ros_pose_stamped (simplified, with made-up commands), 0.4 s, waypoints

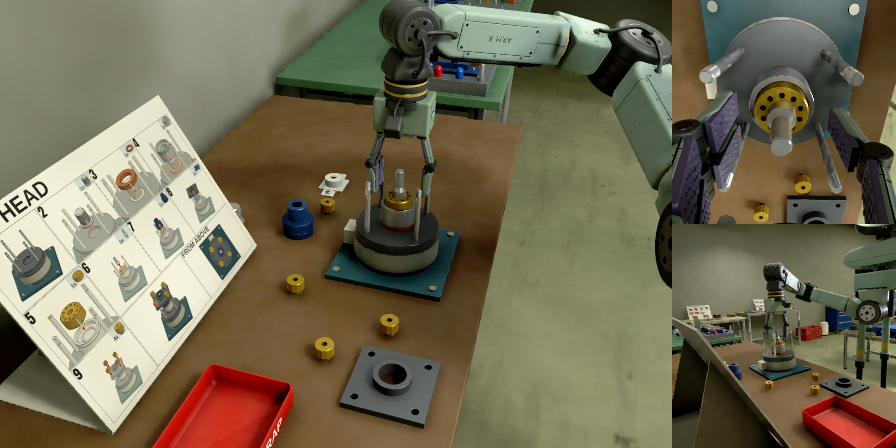R 641 -147 147, 0 0 -100, -100 -2 0, 67. Base. Camera 451 713 643, 28 -79 -55, -95 -32 -1
pose: {position: {x: 0.6415, y: -0.1474, z: 0.1475}, orientation: {x: 0.713, y: -0.701, z: 0.000, w: 0.001}}
gripper: {position: 0.0666}
base: {forward: 0.0000, left: 0.0000, turn_left: 0.000}

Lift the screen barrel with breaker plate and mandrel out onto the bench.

pose: {position: {x: 0.6417, y: -0.1475, z: 0.0960}, orientation: {x: 0.713, y: -0.701, z: 0.000, w: 0.000}}
base: {forward: -0.0001, left: -0.0001, turn_left: 0.000}
